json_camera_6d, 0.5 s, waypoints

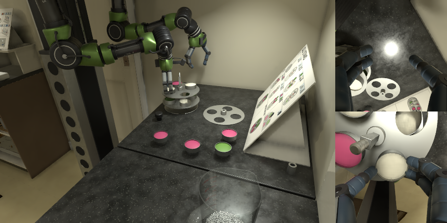R 4 -107 1004, 10 88 46, -2 46 -89, 46, tips 0 -32 145, 12 32 147, -12 30 147. L 155 -245 1137, 7 88 48, 94 -22 25, 59, tips 0 39 145, 12 -37 146, -12 -38 146. Base. Camera 1353, -7 -88 -48
{"right": {"position": [0.004, -0.107, 1.004], "rotation": [0.995, -0.079, -0.061, -0.018, 0.459, -0.888], "gripper": 0.046, "thumb": [0.000, -0.032, 0.145], "index": [0.012, 0.032, 0.147], "middle": [-0.012, 0.030, 0.147]}, "left": {"position": [0.155, -0.245, 1.137], "rotation": [-0.326, -0.431, 0.841, 0.943, -0.216, 0.255], "gripper": 0.059, "thumb": [0.000, 0.039, 0.145], "index": [0.012, -0.037, 0.146], "middle": [-0.012, -0.038, 0.146]}, "base": [0.000, 0.000, 0.000]}

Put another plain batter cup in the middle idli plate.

{"right": {"position": [0.005, -0.106, 1.004], "rotation": [0.995, -0.080, -0.061, -0.018, 0.459, -0.888], "gripper": 0.061, "thumb": [0.000, -0.039, 0.145], "index": [0.012, 0.039, 0.147], "middle": [-0.012, 0.039, 0.147]}, "left": {"position": [0.155, -0.245, 1.137], "rotation": [-0.324, -0.430, 0.842, 0.943, -0.216, 0.253], "gripper": 0.060, "thumb": [0.000, 0.039, 0.145], "index": [0.012, -0.038, 0.146], "middle": [-0.012, -0.038, 0.146]}, "base": [0.000, 0.000, 0.000]}
